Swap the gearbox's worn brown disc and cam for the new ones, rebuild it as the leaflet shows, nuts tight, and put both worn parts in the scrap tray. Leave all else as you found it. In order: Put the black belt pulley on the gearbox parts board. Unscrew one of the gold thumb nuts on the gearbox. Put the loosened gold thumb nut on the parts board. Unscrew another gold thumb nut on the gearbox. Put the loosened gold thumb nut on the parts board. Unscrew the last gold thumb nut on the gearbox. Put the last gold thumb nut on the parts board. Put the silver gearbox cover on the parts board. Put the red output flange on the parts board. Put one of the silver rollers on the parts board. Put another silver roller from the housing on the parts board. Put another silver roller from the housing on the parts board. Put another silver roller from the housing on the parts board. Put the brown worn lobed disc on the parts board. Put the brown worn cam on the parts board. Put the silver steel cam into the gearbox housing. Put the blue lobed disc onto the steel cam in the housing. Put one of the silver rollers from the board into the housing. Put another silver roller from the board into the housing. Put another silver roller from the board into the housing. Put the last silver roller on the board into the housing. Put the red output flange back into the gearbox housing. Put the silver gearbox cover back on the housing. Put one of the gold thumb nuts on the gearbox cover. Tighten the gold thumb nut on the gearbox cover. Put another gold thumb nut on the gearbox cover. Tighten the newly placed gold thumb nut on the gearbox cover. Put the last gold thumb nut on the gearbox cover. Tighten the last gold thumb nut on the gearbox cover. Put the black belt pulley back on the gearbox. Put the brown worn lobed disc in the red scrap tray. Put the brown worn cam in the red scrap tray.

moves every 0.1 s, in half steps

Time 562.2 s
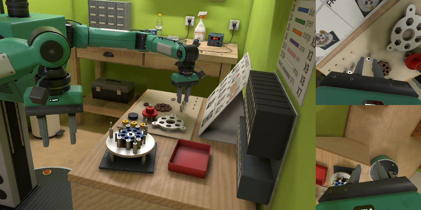C523 R447580377500600500404500474046e364551344 L535610514500600500409500458026e487559594

hold
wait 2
L499498503498500501503
hold
L497504503500500500496
L495510504
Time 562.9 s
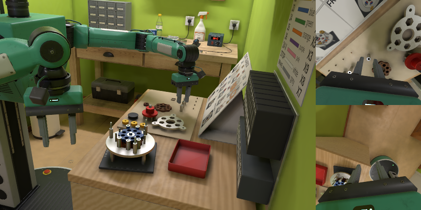C523 R447581377500600500404500474046e364551344 L535610514500600500409500458028e487559594

L495514504500500500496
L497512503
L497512503
L498512501e501500497
L498508501
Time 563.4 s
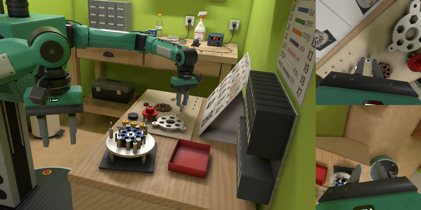C523 R447581377500600500404500474046e364551344 L534614514500600500409500458024e487561595

hold
hold
hold
L499498503499500498496
hold
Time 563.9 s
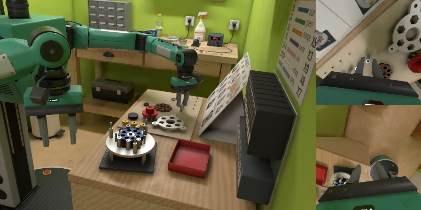C523 R447581377500600500404500474046e364552344 L534614514501600500409501458024e487561595

L499498503500500500500
hold
hold
hold
L499498503500500500496
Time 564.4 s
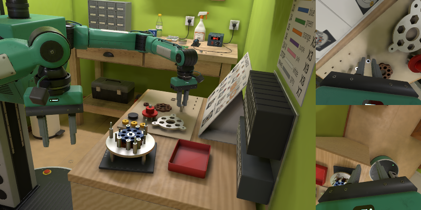C523 R447581377500600500404500474046e364552344 L534614514500600500409500458016e487561595

hold
L498500501500500500496
hold
L498500501500500500497
hold
L499500503500500500497
L499500503498500501497
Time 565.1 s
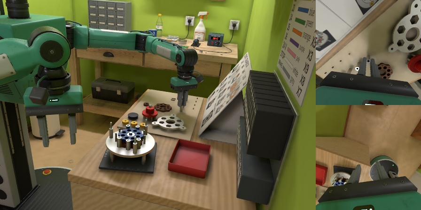C523 R447580377500600500404500474046e364552344 L534614514500600500409500458012e487560595

L499500503498500501497
hold
hold
L499482503
L498464501
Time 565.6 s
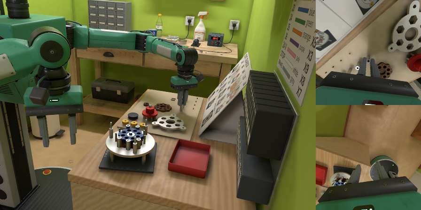C523 R447581377500600500404500474046e364552344 L534612514500600500409500458012e487560595

L492442490
L484430478
L477426463
L472434455
L471438451e511466458
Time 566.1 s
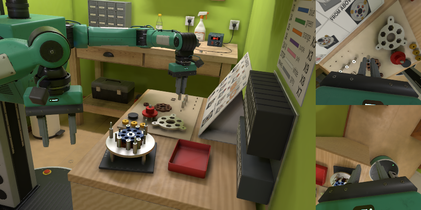C523 R447581377500600500404500474046e364552344 L529595506500600500409500458012e489554590

Re502494499 L470440449
L470444447
L468456443
L468466435
L464484430e506484437
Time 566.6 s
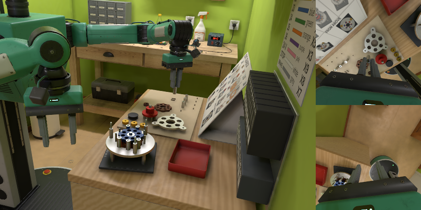C523 R447580377500600500404500474046e364551344 L521584490500600500409500458012e491547578

Re504500501 L463494428
L463494428
L461494429
L461496429
L463494428
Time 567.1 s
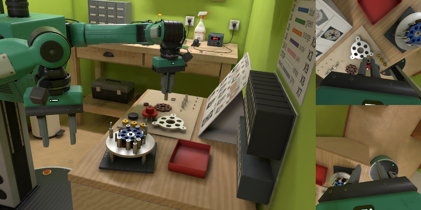C523 R447581377500600500404500474046e364551344 L512583470500600500409500458012e491544561

L463494428
L463494428
L463494428
L463494428499500498500
L463494428
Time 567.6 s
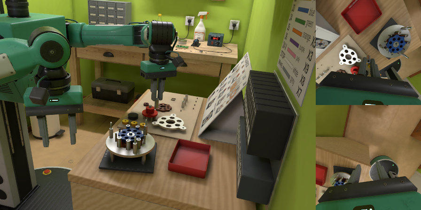C523 R447581377500600500404500474046e364551344 L502582450500600500409500458012e489543543

L463494428e477490425
L463496428
L468508435
L471522446
L482540470
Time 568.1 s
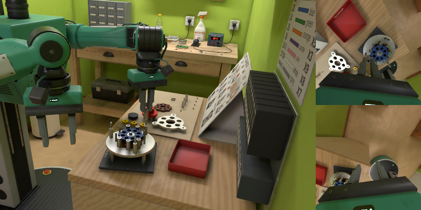C523 R447580377500600500404500474046e364552344 L494585433500600500409500458012e483543525

L492546490
L501540502
L499528504
L497514503e499502498
Re500494500
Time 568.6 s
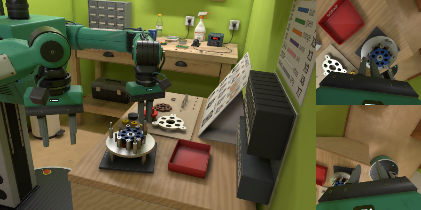C523 R447581377500600500404500474046e364552344 L494594432501600500409501458012e483548525

L499496503
hold
hold
hold
hold
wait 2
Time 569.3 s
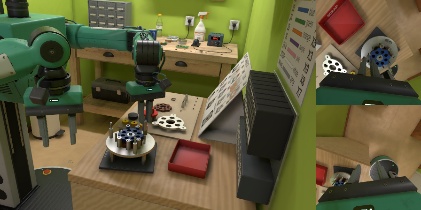C523 R447581377500600500404500474046e364551344 L494593432500600500409500458012e483547525

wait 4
L497500503
L497502503501500502500
hold
L499500503
L499502503
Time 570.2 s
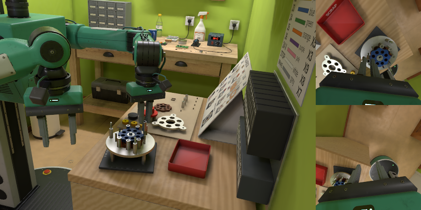C523 R447581377500600500404500474046e364551344 L494594432500600500409500458012e483547525

L499504503
L499504503
L497504503
L497504503
L499504503
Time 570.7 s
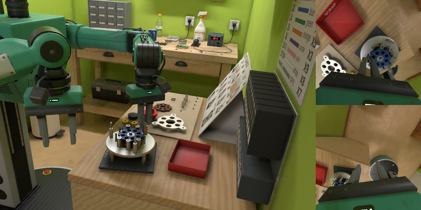C523 R447581377500600500404500474046e364551344 L494596432500600500409500458012e483548525

L499506503
L497506503
L497506503
L499508503
L499510503
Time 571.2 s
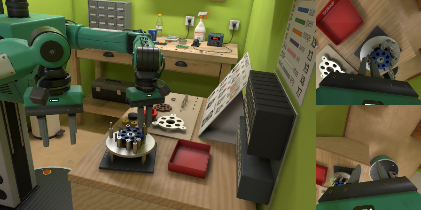C523 R447581377500600500404500474046e364551344 L494598432500600500409500458012e483549525

L499508503
L499506503
L499508503
L499508503
L499506503
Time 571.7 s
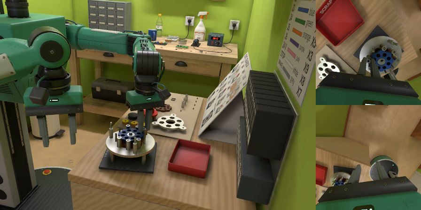C523 R447581377500600500404500474046e364551344 L494601432500600500409500458012e483551525

L499504503
L499504503
hold
L499500503
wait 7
L497500503500500500510
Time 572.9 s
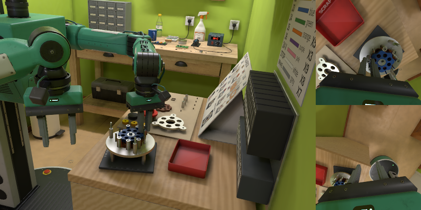C523 R447581377500600500404500474046e364551344 L494602432500600500409500458012e483552525

hold
L499500503
hold
hold
hold
L498480501
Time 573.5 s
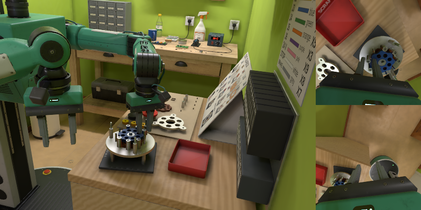C523 R447581377500600500404500474046e364551344 L494602432499600500409500458022e483552525

L498460501
L497436503
L499424509499500498505
L510434528499504498500
L522456552500508500497
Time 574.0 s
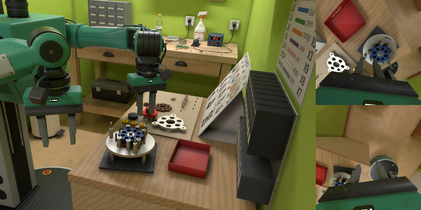C523 R447581377500600500404500474046e364551344 L495587436500600500409500459026e484545526

L531482568500510500500
L536498575500512500500
L534504577500514500500e520504567
L534504577500514500500
L535502579500514500500
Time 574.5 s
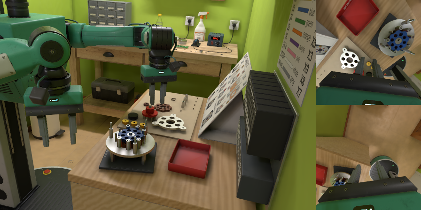C523 R447580377500600500404500474046e364551344 L504586453501600500405500469024e489545544

L535504579501512502500
L537504578500512500500
L537504578500514500500e506502563
L537504578502514499500
L535504579502512499500
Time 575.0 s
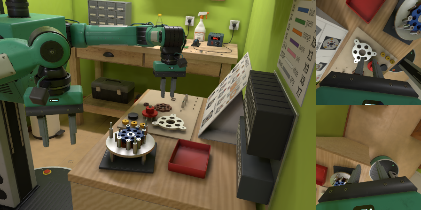C523 R447581377500600500404500474046e364551344 L514588473500600500402500481024e492547563

L537504578500512500500
L537502578500514500500
L535502579500514500500
L535504579500512500500e494502557
L535504579500512500500
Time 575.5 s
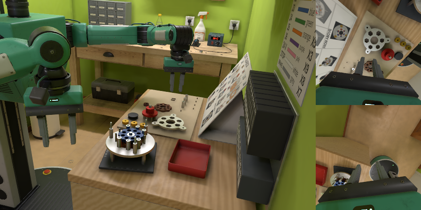C523 R447580377500600500404500474046e364551344 L525589496500600500400500494024e491549580

L536504576500512500505
L536506576500514500500
L537506578500512500500
L532516578500510500500
L525528574500508500505
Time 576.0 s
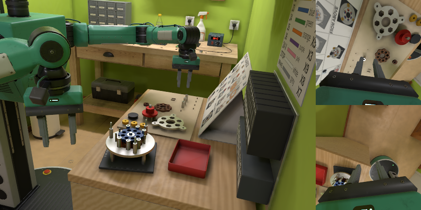C523 R447581377500600500404500474046e364551344 L534592516500600500400500505029e488551594

L518544566500504500497
L511556553
L508562535
L504556518e497516509
Re506504500 L500544506
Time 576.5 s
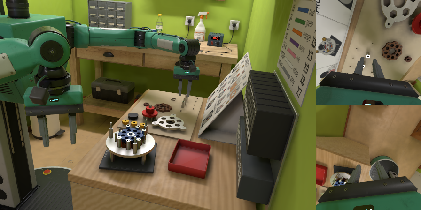C523 R447581377500600500404500474046e364551344 L537607525500600500400500506026e485557602

L499528503e499510498
hold
hold
hold
L498498501
hold
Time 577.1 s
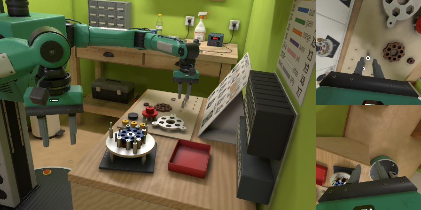C523 R447581377500600500404500474046e364550344 L537610525500600500400500506026e484558603

hold
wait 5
L500506500
L502512499
L500514500
L500514500
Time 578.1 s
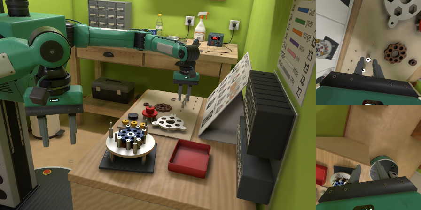C523 R447581377500600500404500474046e364550344 L537612525500600500400500506026e484559602

L498514501
L498512501
L499506503
L499502503
hold
hold
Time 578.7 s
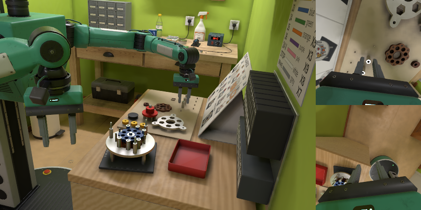C523 R447580377500600500404500474046e364550344 L537615525500600500400500506026e484561602

L498498501500500500496
hold
hold
L499498503499500498496
hold
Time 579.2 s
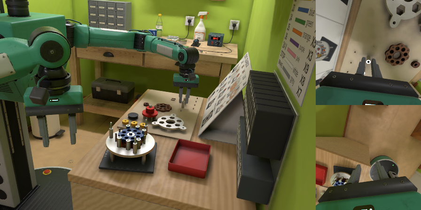C523 R447581377500600500404500474046e364550344 L537615525500600500400501506018e484561602

L499498503500500500496
hold
L498498501500500500496
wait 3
L499498503500500500497
L499498503500500500497
L499498503500500500497
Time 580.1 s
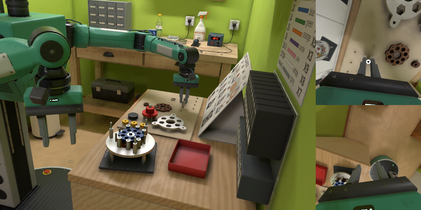C523 R447580377500600500404500474046e364550344 L537615525500600500400500506013e484561602

L498498501500500500497
L498498501500500500497
L498498501500500500497
L498498501500500500497
L498498501500500500497
L498498501500500500506
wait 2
L498482501
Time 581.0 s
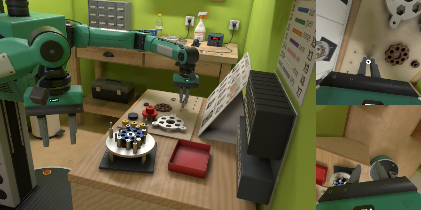C523 R447580377500600500404500474046e364550344 L537615525500600500400500506013e484561602

L496462499
L490442491499502498500
L485430480
L480430465500502500500
L474434454
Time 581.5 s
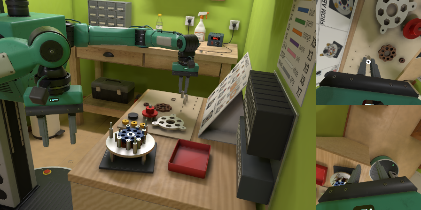C523 R447580377500600500404500474046e364550344 L535601520501600500400501507013e486555599

L472438448500504500500
L472440448500504500500
L471444446498504501500e511466456
Re506506500 L470452442498504501500
L468468437500504500500
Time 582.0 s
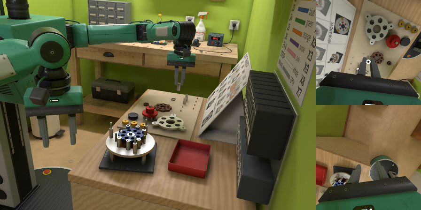C523 R447580377500600500404500474046e364552344 L527585504501600500401501510013e489547589

L466480429500504500500
L467496427500504500500
L469496426498504501500
L466496425498504501500
L464494425500506500500
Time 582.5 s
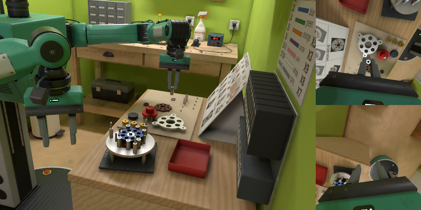C523 R447581377500600500404500474046e364551344 L518584484500600500401500514013e491545573

L466494425
L468494424500504500500
L468496424497504499500
L467494427497504499500e494492430
Re504502501 L467494427500504500500
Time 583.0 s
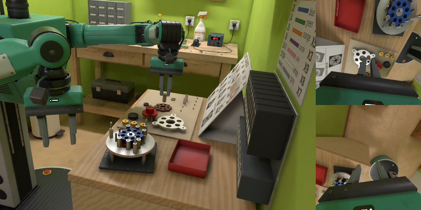C523 R447581377500600500404500474046e364551344 L510583463500600500402500518013e491544555

L466494425500506500500
L466492423
L466494425497504499500
L466494425499504498500
L467494427500504500500
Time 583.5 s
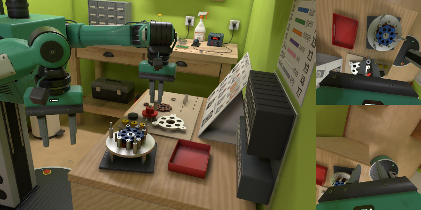C523 R447581377500600500404500474046e364551344 L502582444500600500402500522013e486542535

L466496425500504500500
L467498427497506499500e466492423
Re502500499 L470510434
L473522446500502500500
L484536470500502500500
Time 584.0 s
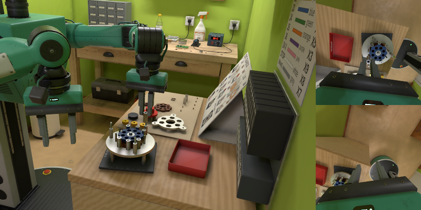C523 R447580377500600500404500474046e364551344 L494585425500600501403500525013e479541517

L492550490
L501542502
L499528504
L499512504
hold
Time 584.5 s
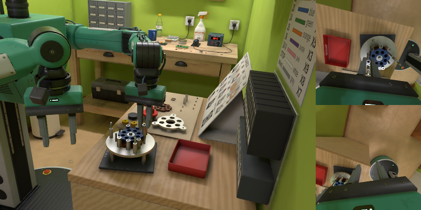C523 R447580377500600500404500474046e364551344 L494593424500600500403500526013e479547516

L499498503
hold
hold
hold
hold
L499496504
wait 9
L499500503
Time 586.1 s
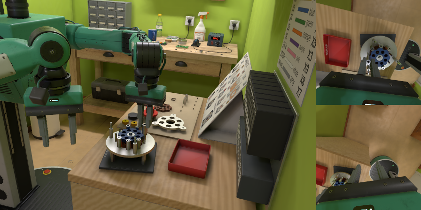C523 R447581377500600500404500474046e364551344 L494593424500600500403500526013e479547516

L501500502
L503500501
L501500502
L499502503
L499502503
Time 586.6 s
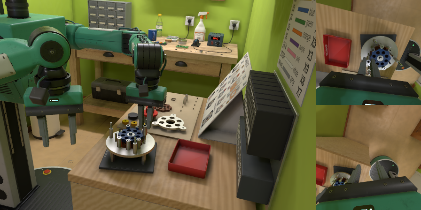C523 R447581377500600500404500474046e364551344 L495594424500600500403500526013e479547516

L499504504
L499504504
L499504503
L499504503
L497504503
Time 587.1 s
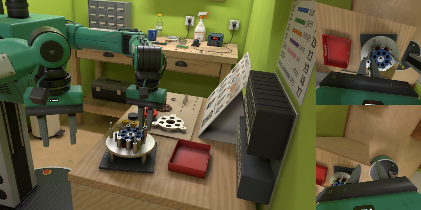C523 R447581377500600500404500474046e364551344 L495596424500600500403500526013e479548516

L497504503
L499506503
L499508503
L499508503
L499508503
